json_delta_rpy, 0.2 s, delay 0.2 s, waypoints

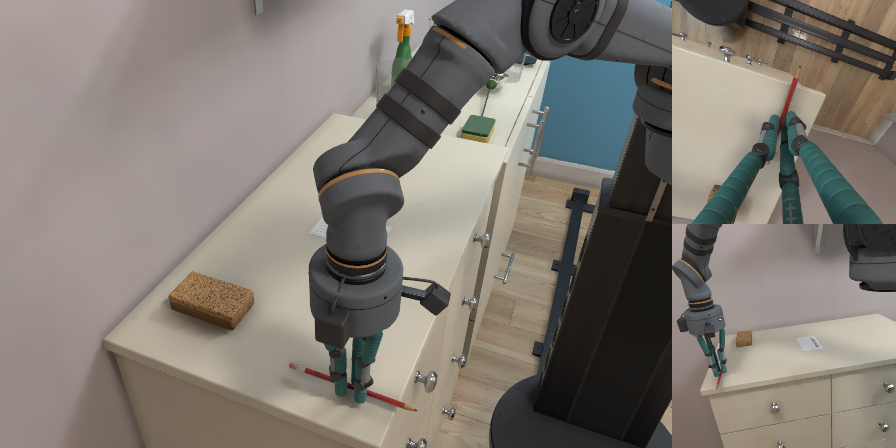R 528 -386 25, 0 0 -100, 50 86 0, 14. Camera 968 -216 622, -74 -32 -59, -40 91 0

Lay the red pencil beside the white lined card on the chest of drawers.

{"arm": {"position": {"x": -85.0, "y": -9.6, "z": 17.6}, "rotation": {"roll": 0.3, "pitch": 0.2, "yaw": -0.6}, "grip": 0.08}}
